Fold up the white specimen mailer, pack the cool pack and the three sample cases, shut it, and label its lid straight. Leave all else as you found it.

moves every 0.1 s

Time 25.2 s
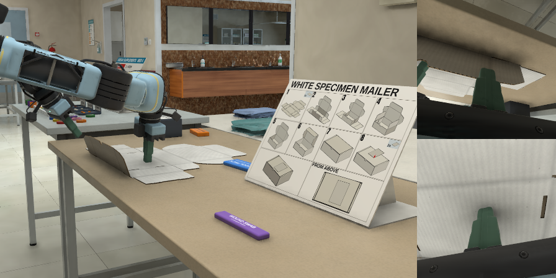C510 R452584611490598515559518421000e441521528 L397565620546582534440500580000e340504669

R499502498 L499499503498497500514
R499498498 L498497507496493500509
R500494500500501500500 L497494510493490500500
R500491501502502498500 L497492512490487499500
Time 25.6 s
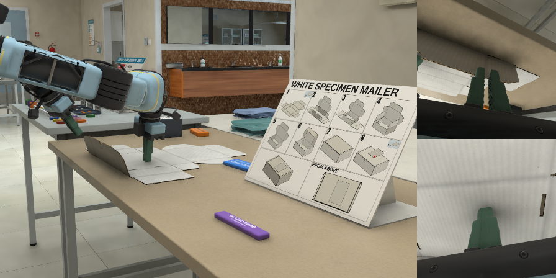C510 R452583610490598514559517421000e441520528 L396563622543584533433505574008e337503671

R499494501503503496500 L497492514489486499505
R499498501503504495500 L496493513490486500510
R498499501503504494500 L497493512490486500500
R496499500504504494500e504497491 L498494511490486499506
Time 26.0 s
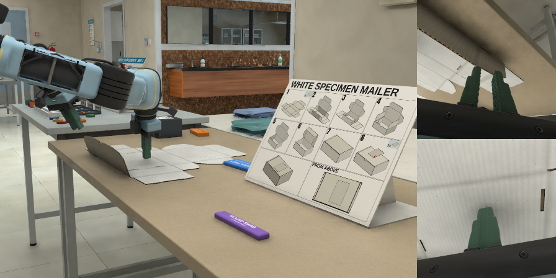C510 R451581611499598519556517419000e443520524 L395560628537589528419517556018e329503674

R494499498504504495500e505498490 L499495511490486499500
R493499498504504495500 L499497510490486499505
R493501498503503496500 L500499508490486500500
R494500498502502497500 L502498507490486500505
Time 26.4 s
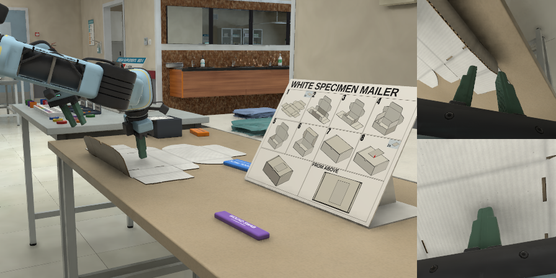C510 R448580610507597525552517417000e445520520 L395558632533592521409525534029e323503676

L502499506492485500500
L501500506494484500506
L502501506495484500500e502499499
L503501506495483501505
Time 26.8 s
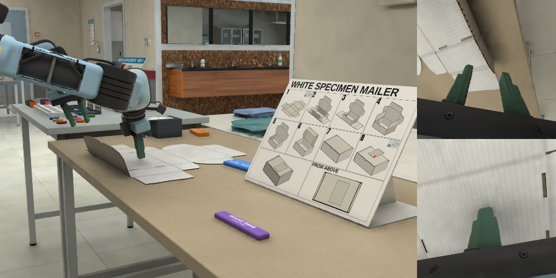C510 R447580610509596525552517416000e445520519 L395558635528594519404527508040e323504676

R500500500 L503500505495483501500
L502501505495484500505
L503500506494484500500
L503500506494483501506
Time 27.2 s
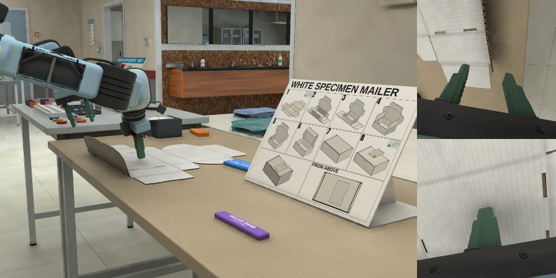C510 R447580610509596525552517416000e445520519 L397558637523596517405526481050e324505676

L503500505495483501500
L503500504495484500505
L503501504495484500500
L503501504495483501505
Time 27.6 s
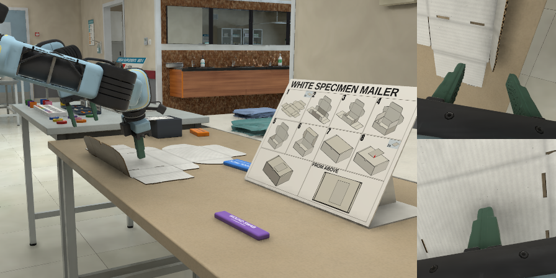C510 R447580610509596525552517416000e445520519 L398558639518597515414523455061e325506675

L503500504495484501500
L503499504494484500506
L503500504494483500500
L503501504495483500505
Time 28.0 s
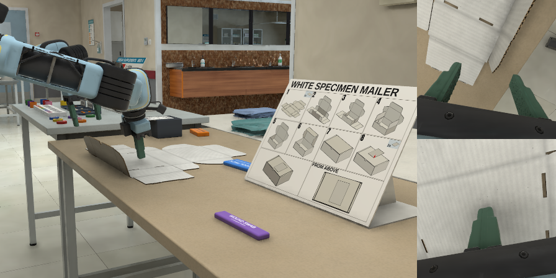C510 R447580610509596525552517416000e445520519 L399558641514599510428517433072e325507675

L504501503496484501500
L504500503496484501504
L504500502496483500500e504498499
L505500502497483500504
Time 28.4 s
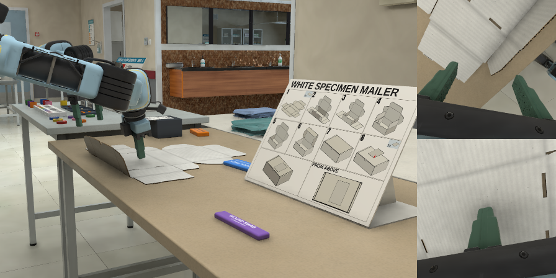C510 R447580610509596525552517416000e445520519 L401558643511599507448512416081e327507675

L505501502498483501500
L505501501498483501503
L505502501497483501500
L505502500497483501504
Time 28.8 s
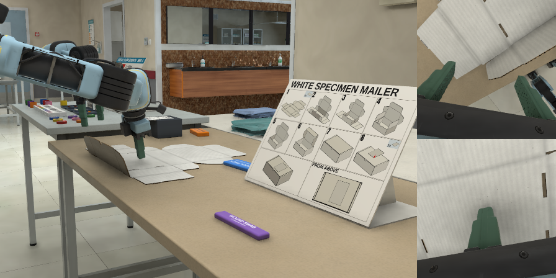C510 R447580610509596525552517416000e445520519 L403558643508600505472507404088e329508673

L505502501498483501500
L506502500498483501504
L506502499498483501500
L506502499498483501504
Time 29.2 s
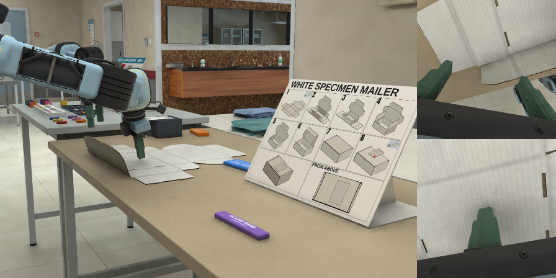C510 R447580610509596525552517416000e445520519 L406559643505600504498504400096e332510672

L506502499497483501500
L507503499497483501504
L507503498498483501500
L507502498498483501504
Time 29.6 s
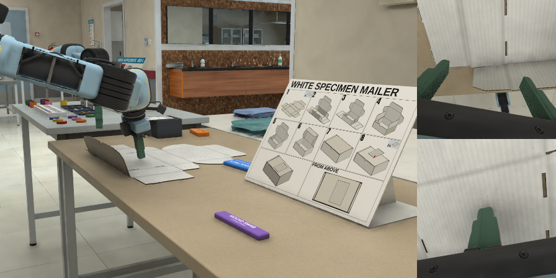C510 R447580610509596525552517416000e445520519 L409560643503600501525500403104e335511670

L507502498498483501500
L507503498498484500500
L506503498498487500500
L504502499498490500500
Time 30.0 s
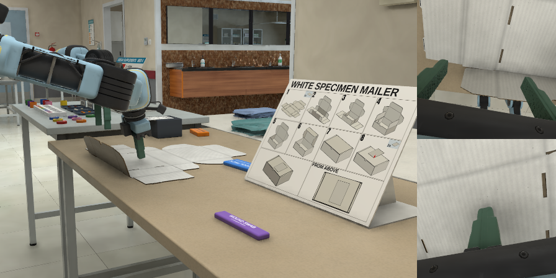C510 R447580610509596525552517416000e445520519 L412562642502600498547497412108e338513669

hold
L500500500500499500500
hold
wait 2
R499500499 B501500500
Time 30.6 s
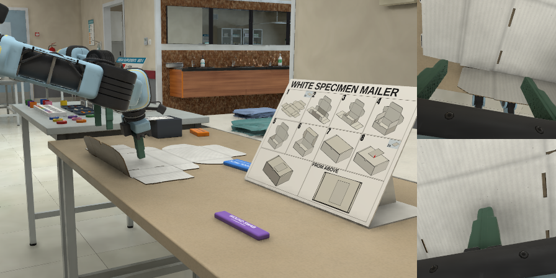C510 R447580610509596525552517416000e445520519 L412562642502600497551496414108e338513668

R498500499 B502500500
R497500498 B504500500
R496500497 B505500500
R494501496 B507500500
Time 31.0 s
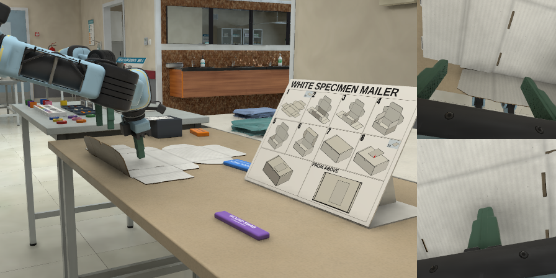C510 R447580610509596526552517416000e447520519 L413562642502600497551496414108e339513669

R493501495 B508500500
R492500495 B510500500
R491500494 B511500500
R490501493 B512500500
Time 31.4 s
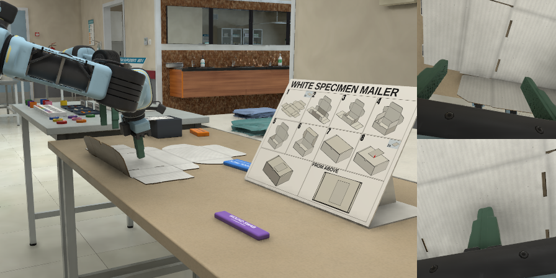C510 R447580610509596526552517416000e451521519 L417562645502600497551496414108e343513672

R489501493 B513500500
R488500493 B514500500
R488500492 B514500499
R488500491e502498494 B515500499
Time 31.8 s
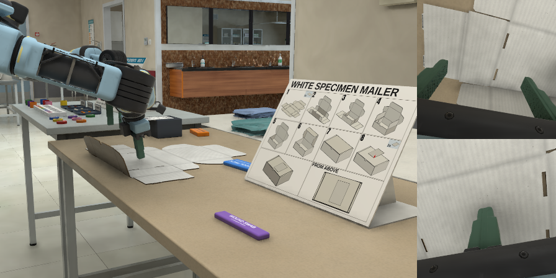C510 R447580610509596526552517416000e456522520 L422562648502600497551496414108e348513675

R487500491 B516500500
R486500492 B516500500
R486501491 B516500500
R486500491 B516500500
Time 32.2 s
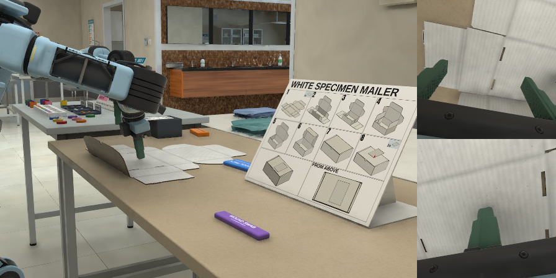C510 R447580609509596525552517416000e462522521 L428562652502600497551496414108e354513679

R487500491 B516500500
R487500491 B516500500
R487500492 B516500500
R487500492 B515500500
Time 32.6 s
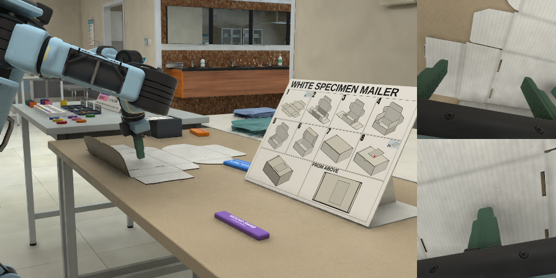C510 R447580609509596525552517416000e468523523 L434562656502600497551496414108e360513683

R488500492 B514500499
R489500492 B513500499
R490500493e501499499 B512500500
R491500494e501498499 B511500500
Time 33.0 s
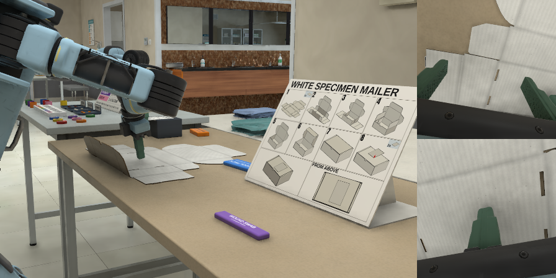C510 R447580609509596525552517416000e473524525 L439562659502600497550496414108e365513686

R492500495 L500500500 B510500500
R493500496 B508500500
R493500496 B507500500
R494500497 B506500500
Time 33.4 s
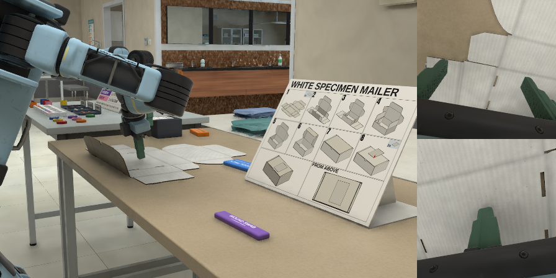C510 R447580609509596525552517416000e477524526 L442562661502600497550496414108e368513688

R497500498 B504500500
R498500499 B502500500
hold
R499500499
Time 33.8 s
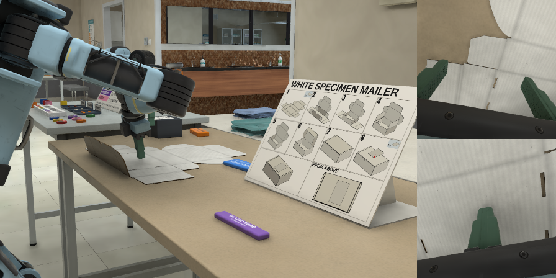C510 R447580609509596525552517416000e477524527 L443562662502600497550496414108e369513689

hold
hold
R500501500 L501504499
R500503500 L501508498
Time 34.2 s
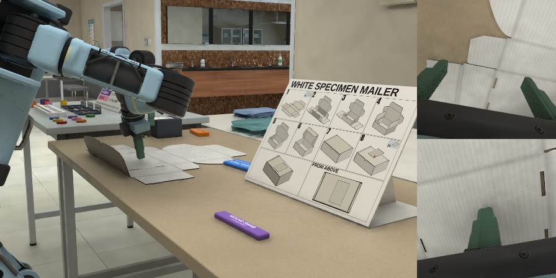C510 R447580609509596525552517416000e477524527 L443562662502600497550496414108e369513689

R500504500 L501512498
R500505501 L501515497
R501505501 L502517497
R501504500 L502517498
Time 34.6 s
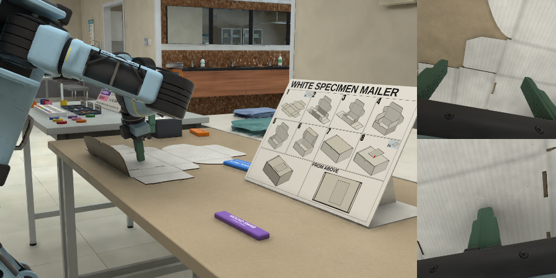C510 R447583609509596525552517416000e477526527 L444569661502600497550496414108e370516688

R501504499 L502516498
R500505499 L502516497499500500500
R500506499 L502517498
R500508499 L502519499
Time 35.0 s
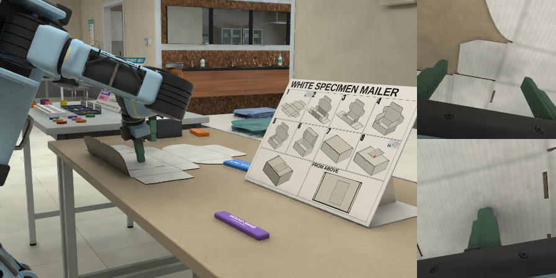C510 R447583609509596526552518416000e477526526 L445576660502600496550496414108e371520686

R500509499 L502518498
R500510499 L501517498
L501513499
L501509499
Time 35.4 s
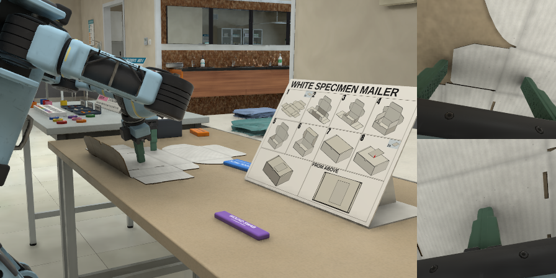C510 R447583609509596526552518416000e477526526 L445583659502600496551496414108e371523685

L502504499
L502501498
L503501497
L503501497
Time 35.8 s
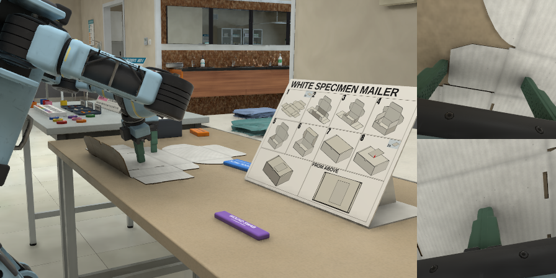C510 R447583609509596526552518416000e477526526 L445584658501600497551497414108e372523684

L503501497
L503501497
L503501497499500499500
hold
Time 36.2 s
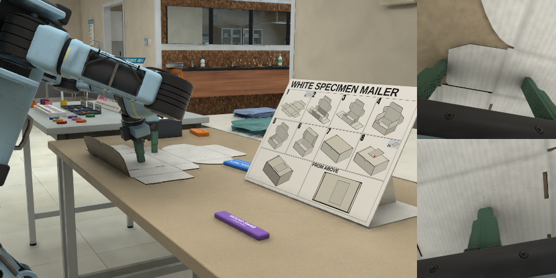C510 R447583609509596526552518416000e477526526 L446584658501600498551497414109e372523684

L502500497
L502498497
L502496497
L503494497
L503493496
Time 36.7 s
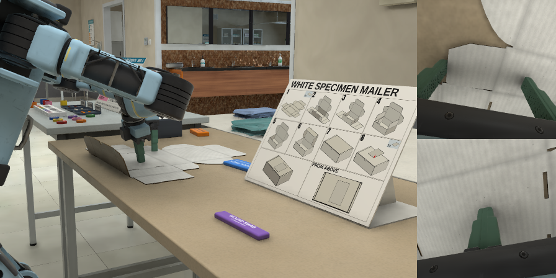C510 R447583609509596526552518416000e477526526 L446583658502600497551497414109e372523684

L503493496
L503493496
L503493496
L504493495
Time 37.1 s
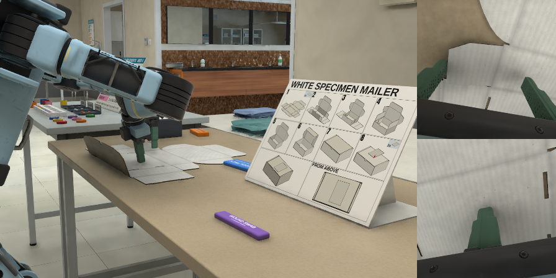C510 R447583609509596526552518416000e477526526 L446580657502600497551497414109e372522684

L504494495
L504494495
L503494495
L503495495
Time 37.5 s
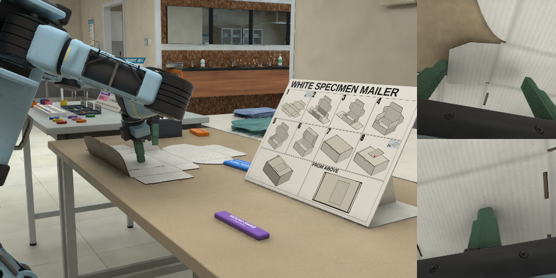C510 R447583609509596526552518416000e477526526 L447577657502600498551497414109e373521684

L503496495
L503496495
L503497495
hold
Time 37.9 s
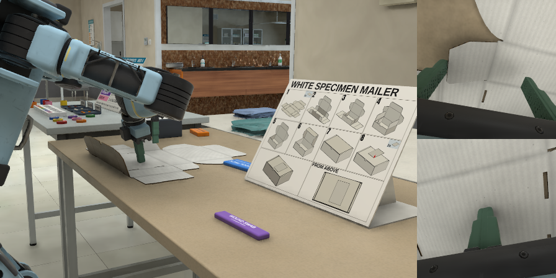C510 R447583609509596526552518416000e477526526 L447575656502600498551497414109e374520684

hold
hold
L503499495
L503497494
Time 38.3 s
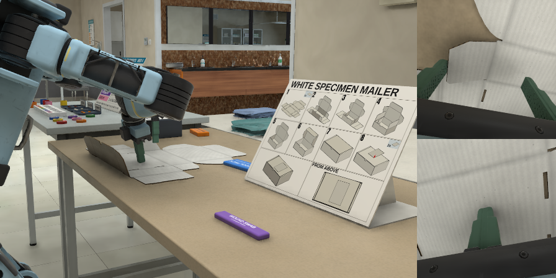C510 R447583609509596526552518416000e477526526 L447575656502600498551497414109e374520684

L504495493
L504495492
L505495491
L505495491
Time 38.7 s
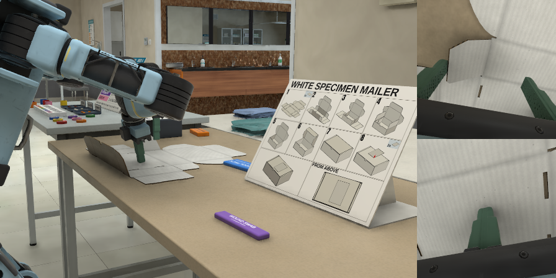C510 R447583609509596526552518416000e477526526 L448572654502600498551498414109e376518683

L506495491
L506496490
L506497490
L506498490
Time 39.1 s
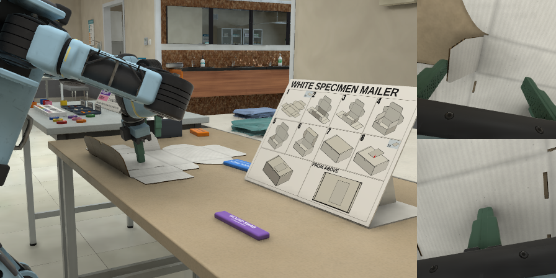C510 R447583609509596526552518416000e477526526 L450569651501600498551498414109e378517682

L506499490
L506500490
L505501492
L504502494
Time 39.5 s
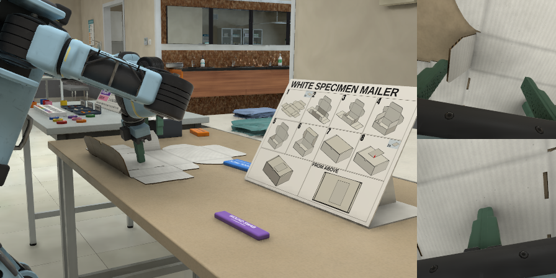C510 R447583609509596526552518416000e477526526 L452567648501600498551498414109e381516681

L504505496497500501500
L503508497496500503500
L503512497495501506500
L503516497494501508497
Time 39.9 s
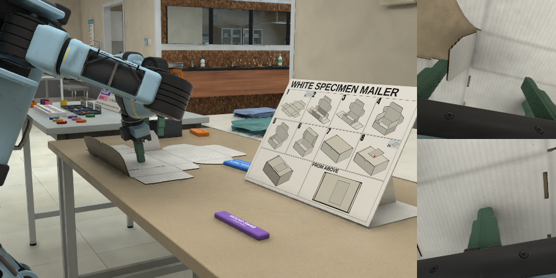C510 R447583609510596526552518416000e477526526 L452568648493600497552501414110e383516678

L504518497493501508507
L504519496490502506490
L504520496489502505479
L504521496488502505460
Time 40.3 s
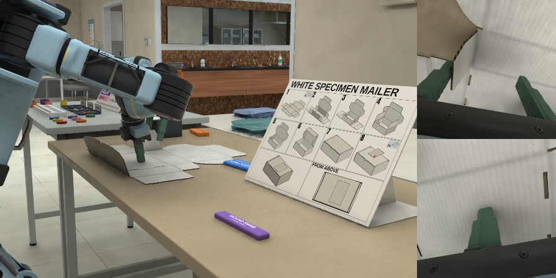C510 R447583609509596526552518416000e477526526 L452573648479597491551503414084e389517673

L500510505490501505500
L497503509493501506473
L495503510495500507500
L495502511495500507486
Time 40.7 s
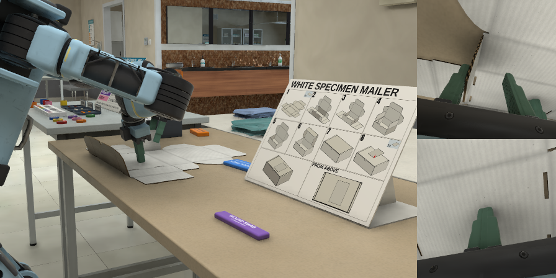C510 R447583609509596526552518416000e477526526 L450575652469593481551500414043e391518670

L495502511496500506500
L496501508498500505500
hold
hold
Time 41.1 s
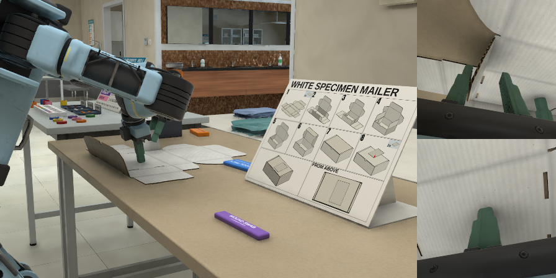C510 R447583609509596526552518416000e477526526 L449575654464591479551500414040e392518669

hold
L501500501500500500460
hold
hold
hold
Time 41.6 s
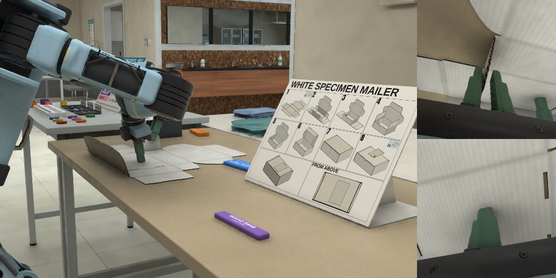C510 R447583609509596526552518416000e477526526 L449575654464591479551500414006e392518669

hold
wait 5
L501503501
hold
hold
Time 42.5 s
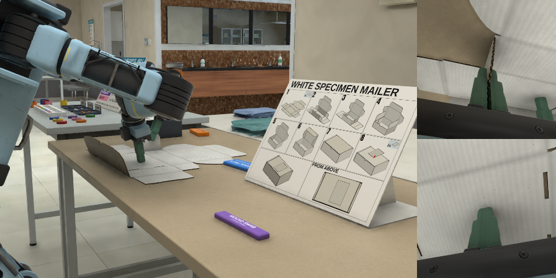C510 R447583609509596526552518416000e477526526 L449575654464591479551500414002e392518669

L500502501501500498500
L499501500503500495500
L498501500505500492500
L498500499506499490500
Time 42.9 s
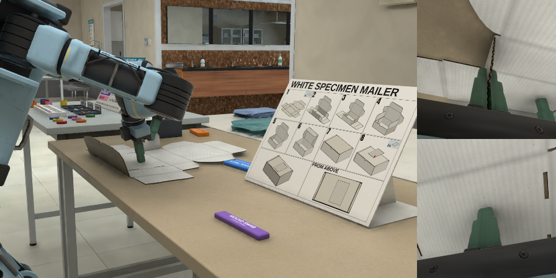C510 R447583609509596526552518416000e477526526 L448574654470594483550500414002e389518673

L497500499506499489500
L496500499506500489500
L496500498506500489500
L496500498506500489500
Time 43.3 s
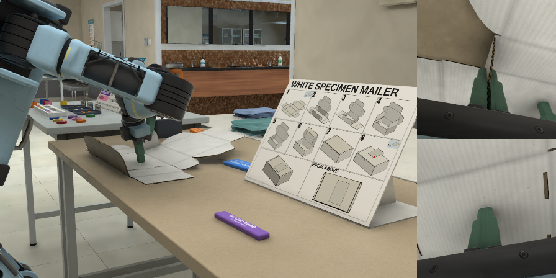C510 R447583609509596526552518416000e477526526 L446573653485599491550500414002e381518680

L496500498506500489500
L496500498506500489500
L496500498507500489500
L496500498507499488500
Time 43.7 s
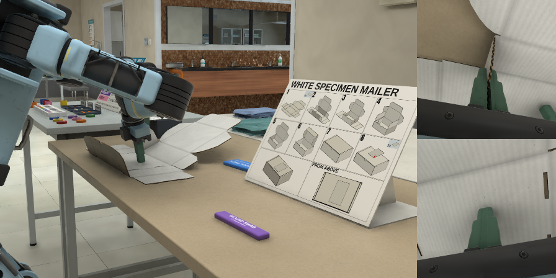C510 R447583609509596526552518416000e477526526 L445572652501600501550500414002e374518684

L496500498506500488500
L496501498506500489500
L496501497506500490500
L495502498506500489500
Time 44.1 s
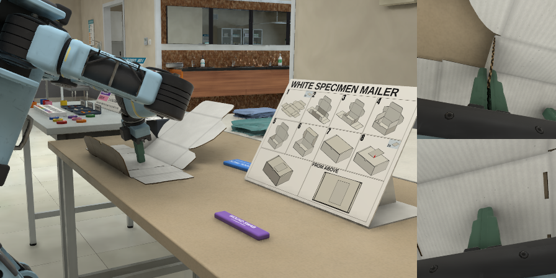C510 R447583609509596526552518416000e477526526 L442571651518598511551501414002e369519688

L495503498506500489500
L495503498506500490500
L495504498506500490500
L495504498506500490500e490503503
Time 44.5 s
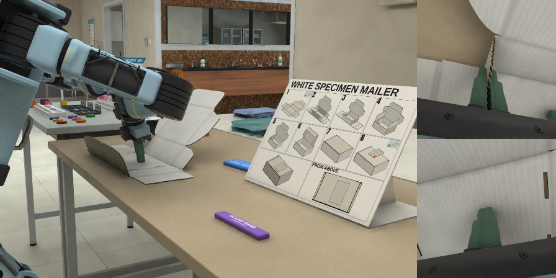C510 R447583609509596526552518416000e477526526 L440571649535592521551500414002e364521689

L495504498506500490500e492504503
L495504499505500490500e492507502
L495504499506500490500e492508501
L495505499506499490500
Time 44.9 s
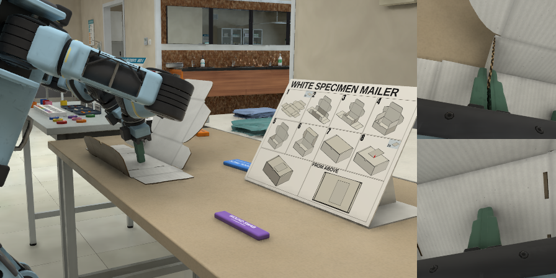C510 R447583609509596526552518416000e477526526 L438572648549582529550500414002e360524690

L496505499506499490500
L496505498505500491500e495507499
L497505498504500493500e505491501
L498505498503500495500e516472503
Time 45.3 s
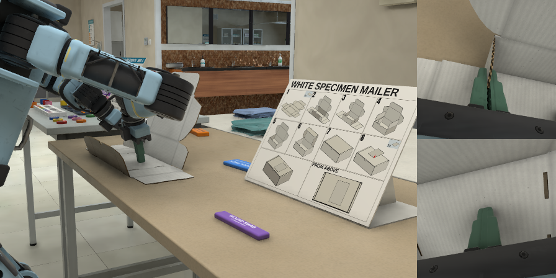C510 R447583609509596526552518416000e477526526 L436572647561571536551500414002e359524690

L499505494502500496500e530455501
L498505496502500496500e540441495
L498506494501502496500e549432482
L498506497501502496500e553430468
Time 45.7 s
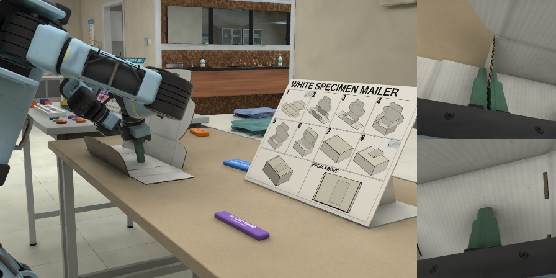C510 R447583609509596526552518416000e477526526 L435573646566563540552500414002e376500687

L497506498502501496500e553440455
L498505500502501497500e539460458
L499504500501501499500e520483475
L500504500500500500500
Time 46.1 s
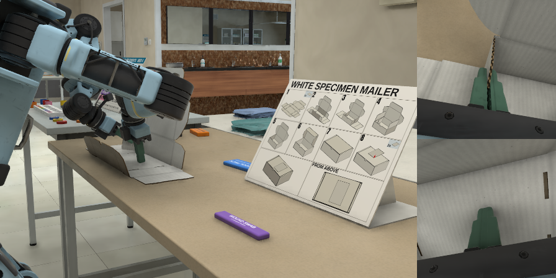C510 R447583609509596526552518416000e477526526 L435574646571557542551500414002e392483672

hold
hold
L500503502499500502525
L500502503499500502540
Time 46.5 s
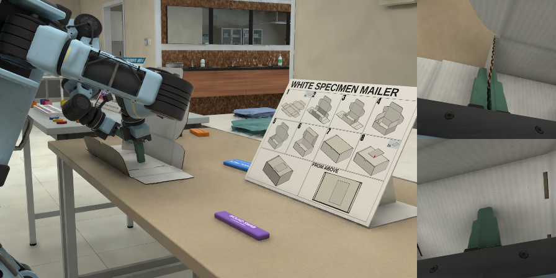C510 R447583609509596526552518416000e477526526 L434574646571557543551500414006e393483671

L500501504500500501540
L500499503500500500540
L501499503500500500540
L501499504500500501530
